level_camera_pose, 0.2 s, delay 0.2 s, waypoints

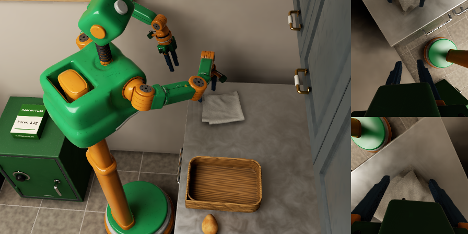R 65 1357 1166, -1 100 1, 70 0 71, 80. L -78 1264 1257, 21 97 -14, -52 -1 -85, 30. Camera 1394, -4 79 61, 100 6 0
R516839542499600501570500571080 L481816564521597486448499415030

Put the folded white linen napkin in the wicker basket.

R516846542499600501570500571080 L481816564522597486448499415030
